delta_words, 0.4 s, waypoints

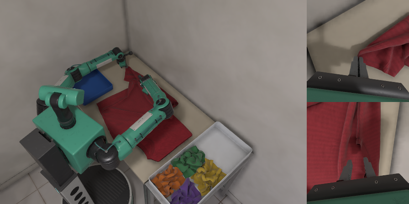R -15 1472 1244, 17 94 31, 58 -35 73, 32. L -230 1488 1539, 22 93 28, 15 25 -96, 2. Base. Camera 1543, 0 79 61, 100 0 0

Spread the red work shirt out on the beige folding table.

R left 25 down 9 away 48 tipaway 3 cw 5 tipleft 11 L right 0 tipaway 0 close 2 B500500500
